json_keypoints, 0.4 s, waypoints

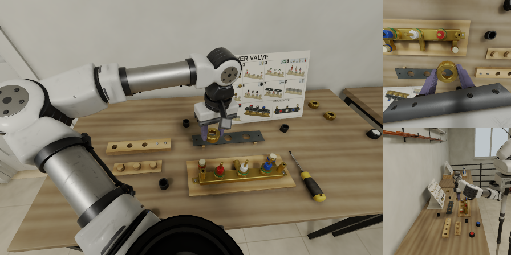R 584 -108 168, 0 0 -100, -23 97 0, 46. Base. Head -6 47. Camera 249 -8 566, 68 -7 -73, -10 -100 0
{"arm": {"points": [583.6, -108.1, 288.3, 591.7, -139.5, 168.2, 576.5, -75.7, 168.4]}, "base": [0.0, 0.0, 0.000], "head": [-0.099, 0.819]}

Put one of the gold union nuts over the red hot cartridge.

{"arm": {"points": [508.6, -127.2, 267.2, 517.1, -152.7, 147.2, 500.9, -101.2, 147.2]}}
